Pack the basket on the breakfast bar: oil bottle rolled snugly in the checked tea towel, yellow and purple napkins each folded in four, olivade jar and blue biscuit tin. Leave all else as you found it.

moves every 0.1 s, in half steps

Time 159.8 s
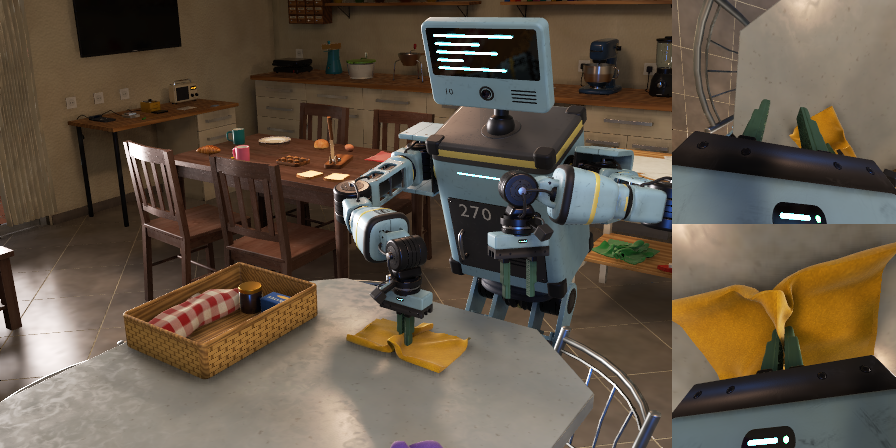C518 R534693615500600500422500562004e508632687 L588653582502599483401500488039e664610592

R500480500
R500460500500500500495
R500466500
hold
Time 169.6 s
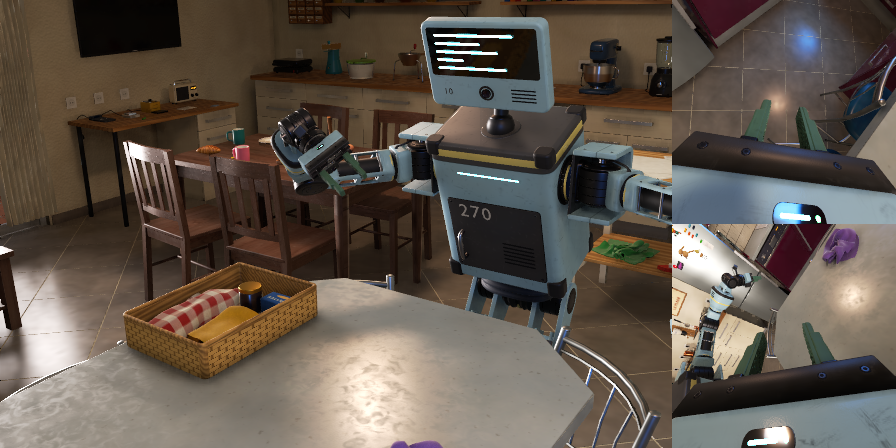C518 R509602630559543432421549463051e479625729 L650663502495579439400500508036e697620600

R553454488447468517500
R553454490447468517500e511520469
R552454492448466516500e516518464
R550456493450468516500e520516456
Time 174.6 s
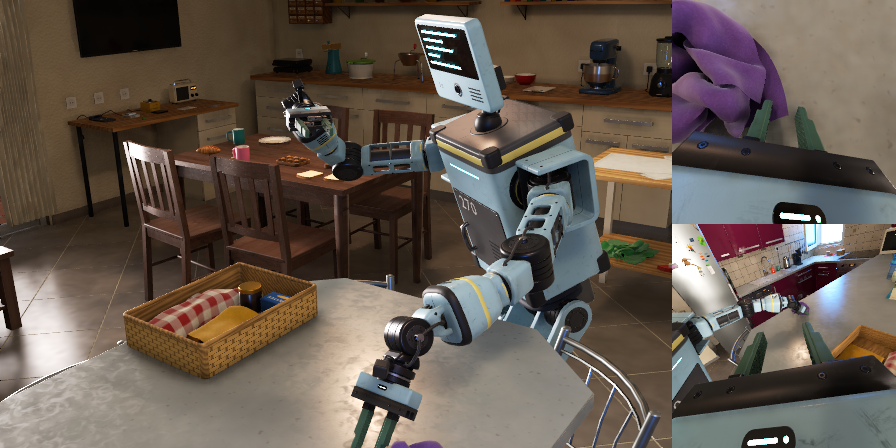C518 R489587696528517406404500472051e507631793 L507694513462578451423502564033e591634581

hold
hold
hold
L501508502502500499491
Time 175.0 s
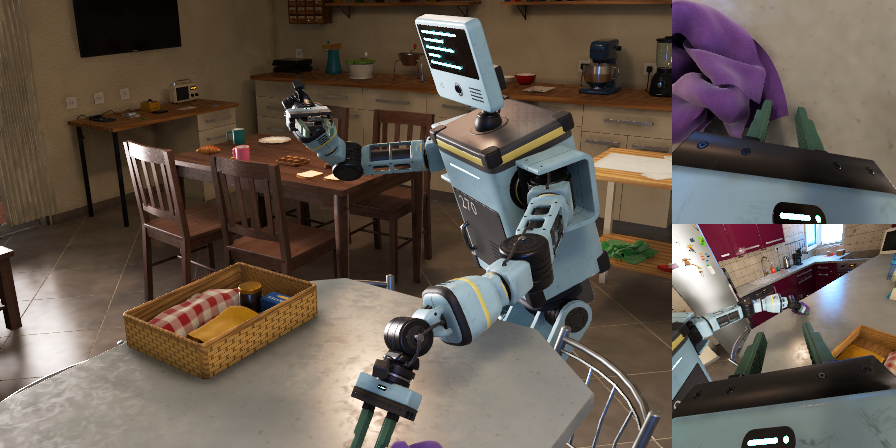C518 R489587696528517406404500472051e507631793 L507694513462578450423503564033e591634581

L503506501502500499483
L501506504
L501506504500502500492
L501506504
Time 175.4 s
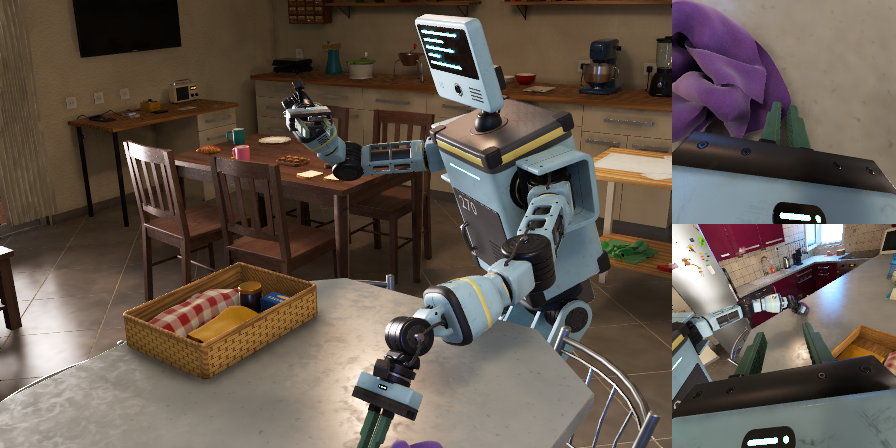C518 R489587696528517406404500472051e507631793 L507694513461578450423503564007e592634581

L503506503502500499497
L503506503
L503506503502500499505
hold
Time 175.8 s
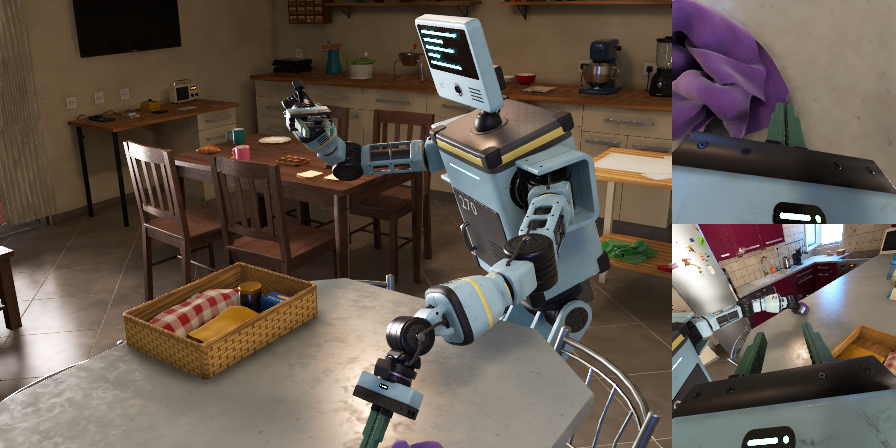C518 R489587696528517406404500472051e507631793 L508694514461578451423502564004e593633580

hold
hold
L502506499501500497495
hold
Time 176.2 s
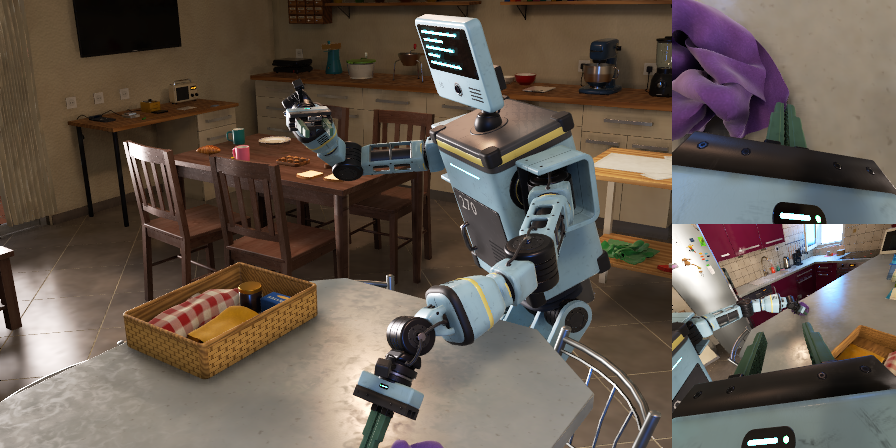C518 R489587696528517406404500472051e507631793 L508694514461578451424502564002e593633580

L501506502
hold
L500500500e498492501
L500492500
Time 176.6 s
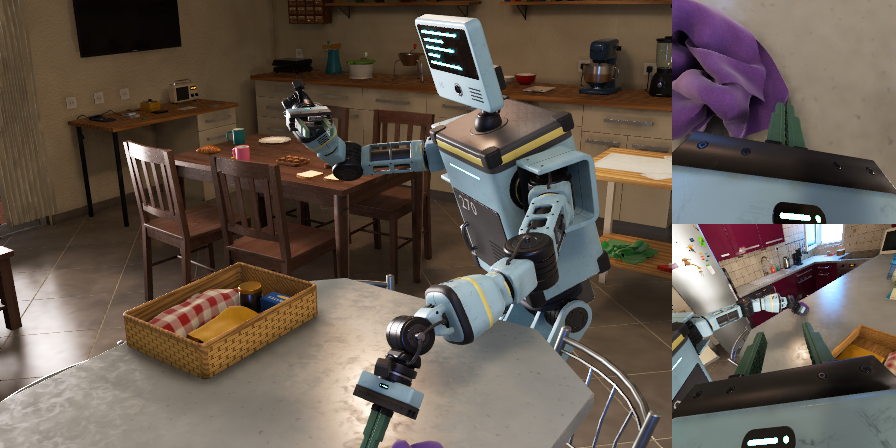C518 R489587696528517406404500472051e507631793 L508694514462578451424503564001e593633580

L500488500
hold
L501496502
hold
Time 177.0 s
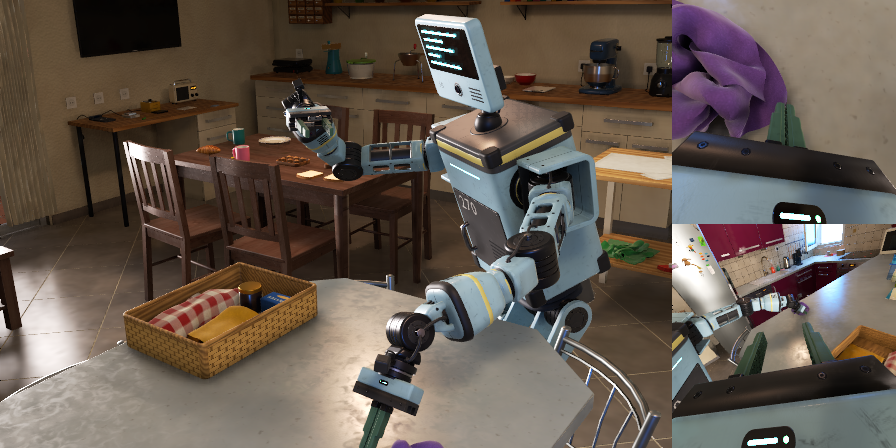C518 R489587696528517406404500472051e507631793 L508692514462578451424503564001e593632580

L500500500
hold
hold
L500502500
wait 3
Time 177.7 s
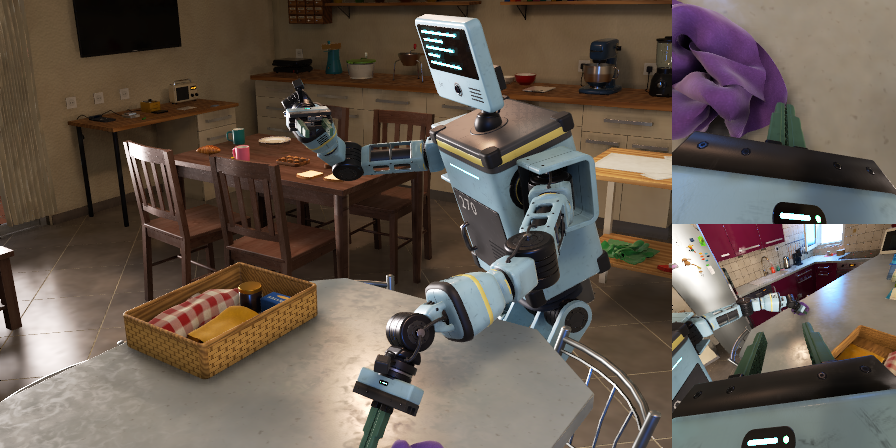C518 R489587696528517406404500472051e507631793 L508692514462578451424503564001e593632580

R508502512500512500500 L498466534497514497500
R515502522500522500500 L496430566494528494500
R515500520500516500500 L495412579493534492500
L494416580493534490500
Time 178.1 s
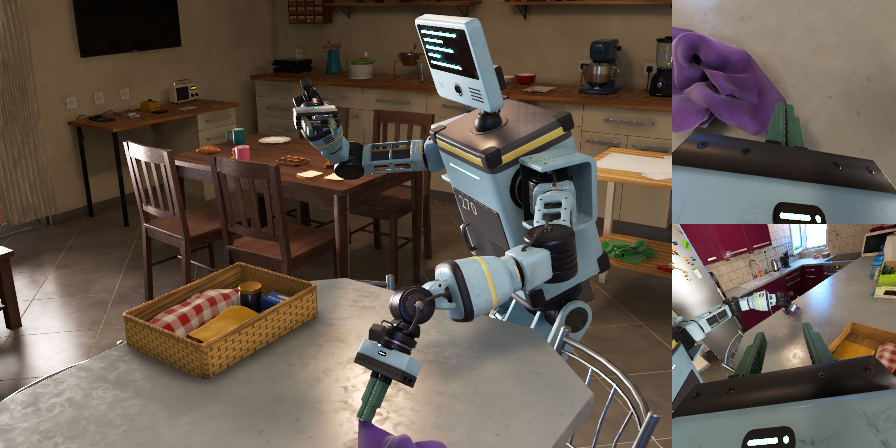C518 R491587699518517403402500482051e509632800 L507680525457578455435508576001e603626576

R497502499 L490420576494534489500
L492420576494536489500e525466494
L495416577495536491500
L494414581495534491500
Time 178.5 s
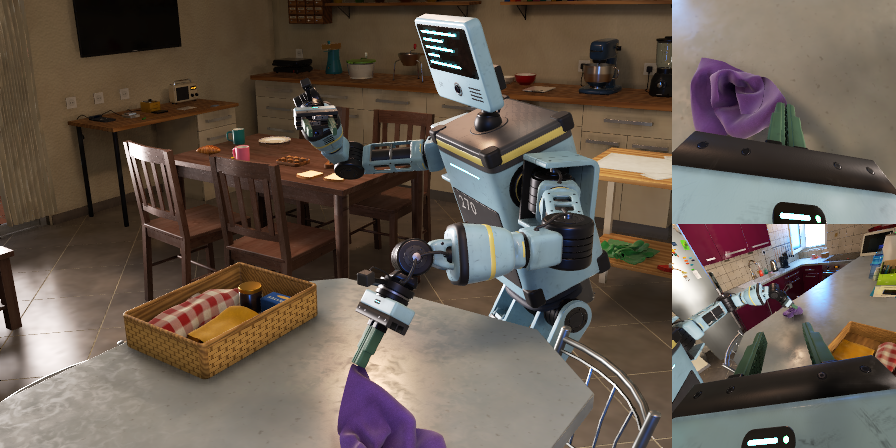C518 R491587699518517403402500482051e509632800 L505662542452579463457516589001e609619575

L494422581493534490500
L492424582493534490500
L492426587495534491500
L491428591495534491500e483468505
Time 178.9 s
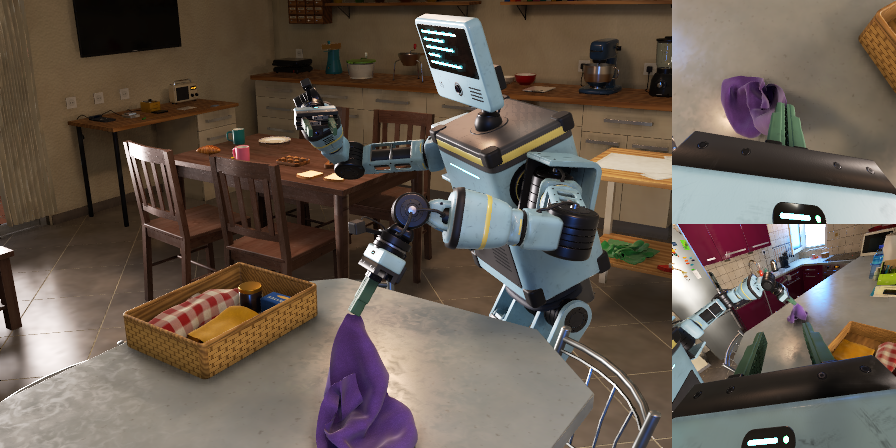C518 R491587699518517403402500482051e509632800 L504646560449581471482522596001e609615575

L491432593495532491500
L492438595495532491500
L491444597495532491500
L490448602493530492500
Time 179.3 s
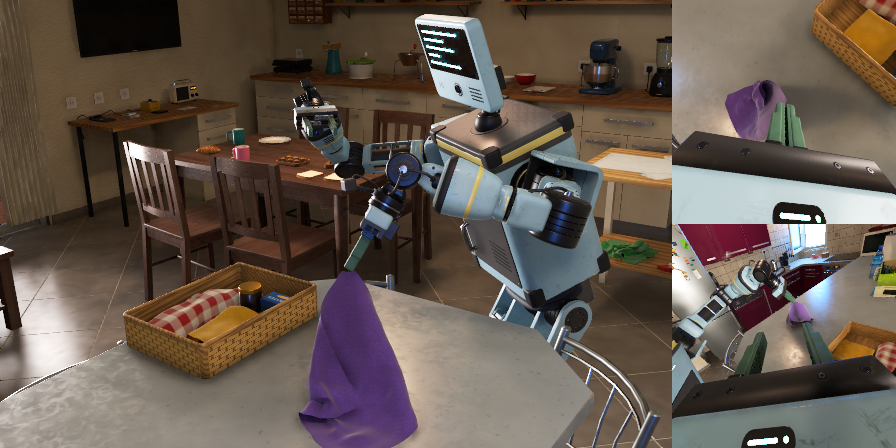C518 R491587699518517403402500482051e509632800 L502632580449584480507527596001e603609577

L490452602493530492500e461468516
L490452602495530491500e460462519
L490452602495528491500
L491452604496528493500
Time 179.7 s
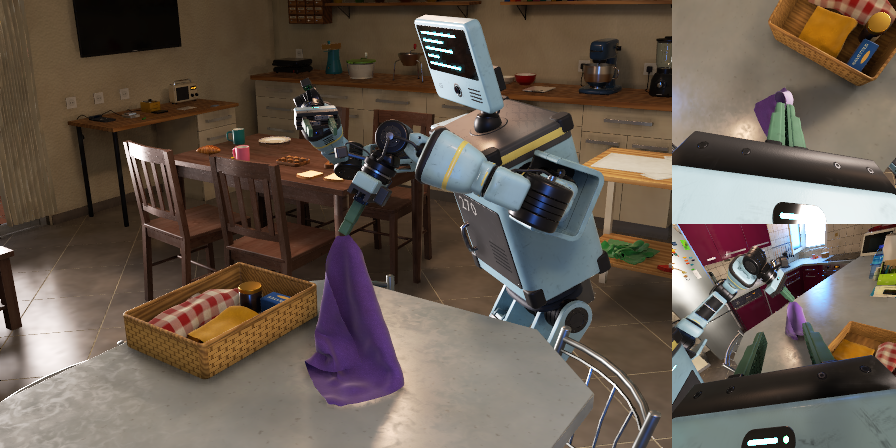C518 R491587699518517403402500482051e509632800 L500621602451586487529530591001e595601581

L491456604495530491500
L492454601495530491500
L492452601496528493500e452456542
L492454601494528494500
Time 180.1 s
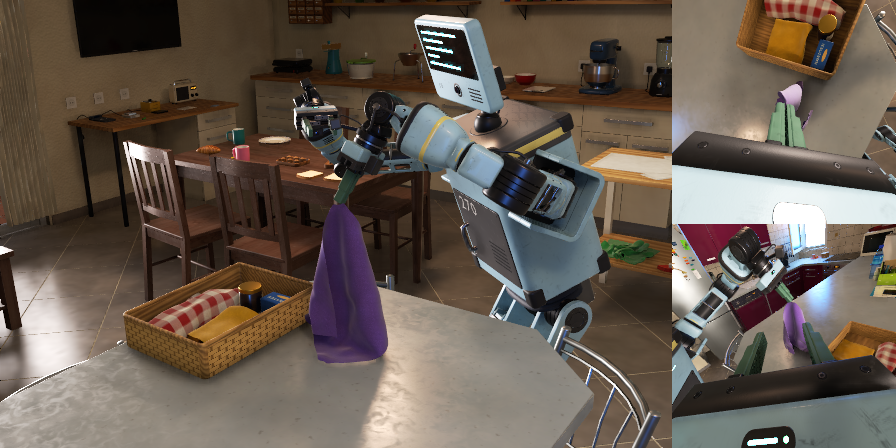C518 R491587699518517403402500482051e509632800 L499611625454589495550531581001e584594589

L491452604494530494500
L491456604495530491500
L492452601495530491500
L492454601496528493500e455458571
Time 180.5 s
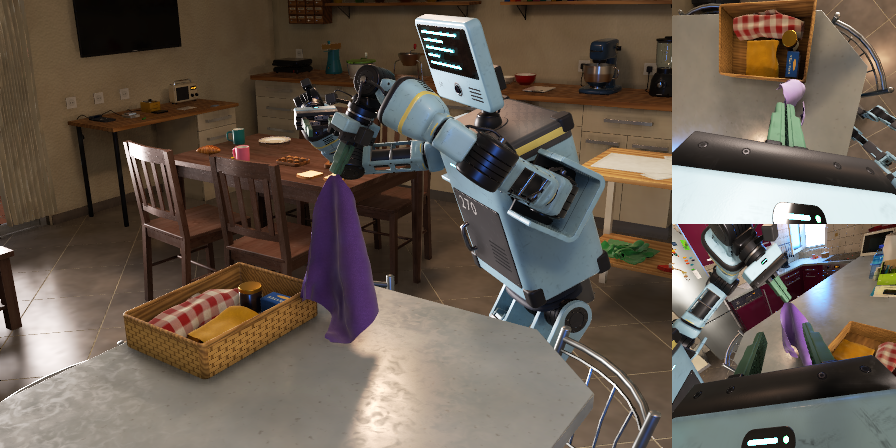C518 R491588699518517403402500482051e509632800 L497601647459591500569530566001e572585602

L492452601494528494500e461458575
L492452601494530494500e463462581
L492452601496530493500e463464589
L493460597496528493500e466468592
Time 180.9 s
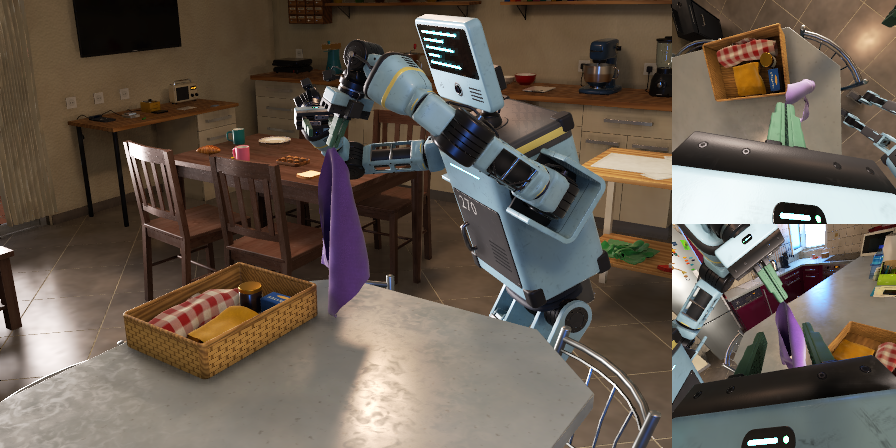C518 R491587699518517403402500482051e509632800 L495592667464593505581529550001e564577620

L495468571496520495500
L497482539497510499500
L500492513500504500500
hold
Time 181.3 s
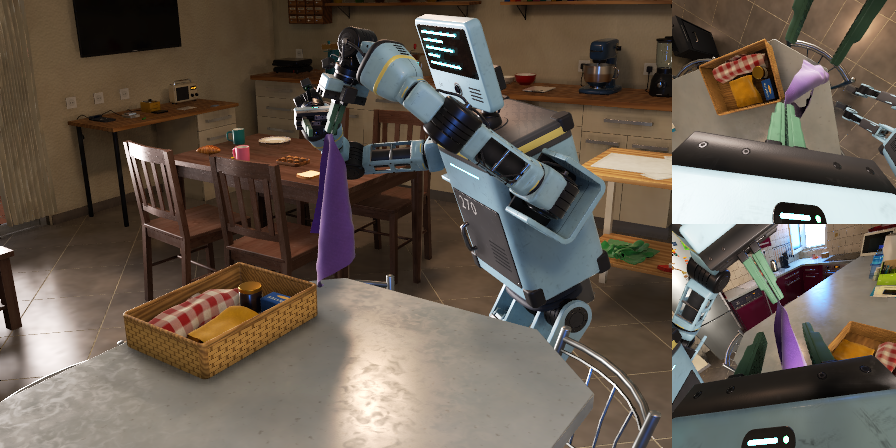C518 R491587699518517403402500482051e509632800 L495586680468595506588527539001e561573631

hold
hold
hold
hold
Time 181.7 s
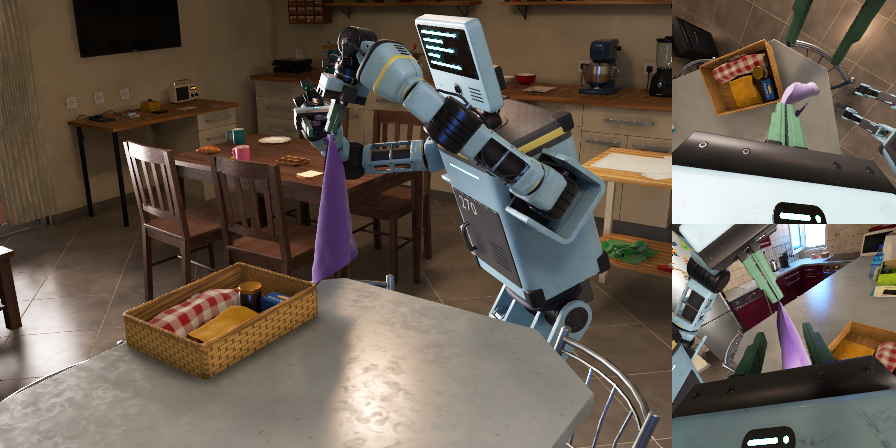C518 R491587699518517403402500482051e509632800 L495586680468595507588527539001e561573631

B500500501
B500500508
B500500520
B500500534
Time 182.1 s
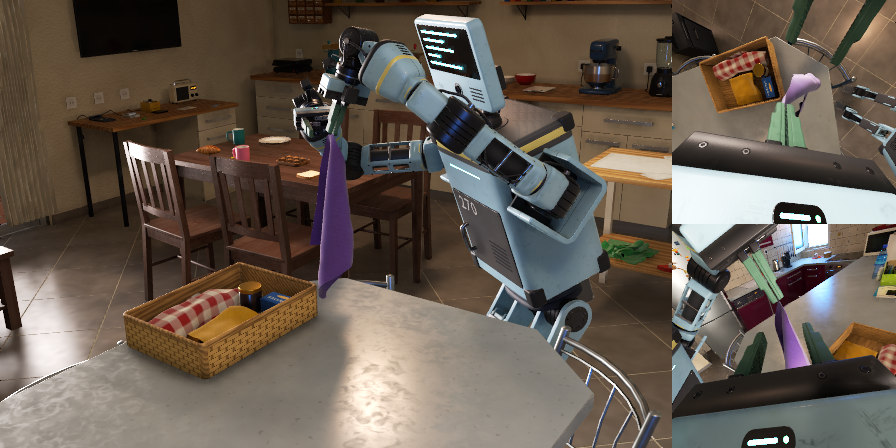C518 R491587696521517404402500479051e507632797 L496586677468595506587527541001e564573629

L499500498 B499499546
B499499557
B499499565
B500499571
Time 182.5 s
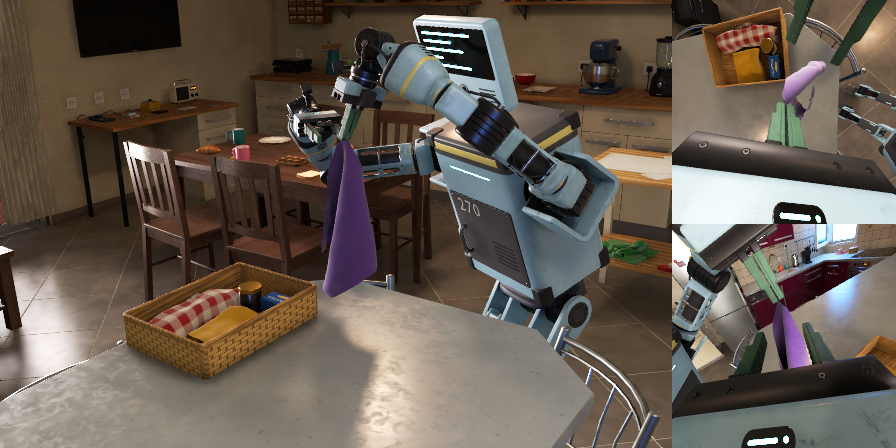C518 R497587676536517408407500463051e496632778 L505586658467594501579527555001e579573622

B500499574
B499500575
B499500573
B499499569
